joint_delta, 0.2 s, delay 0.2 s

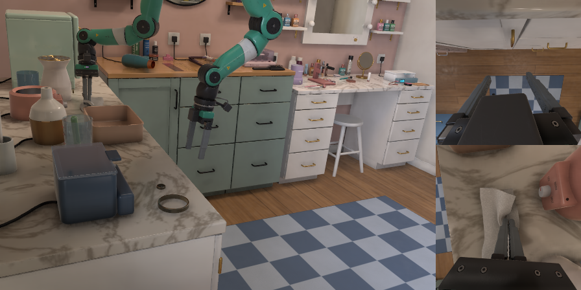R joints 35 3 79 -158 90 -108, 259 -271 928, 12 37 -92, 95 -31 0, 2. L joints -4 -43 100 -1 -49 4, 34 199 875, 15 0 -99, 0 -100 0, 80. Torso joints 599. Base. Camera 602 1260 1349, -49 -80 -35, -86 50 7

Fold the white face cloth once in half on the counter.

R500495526500520508528 L435492554553479517460 B500500500
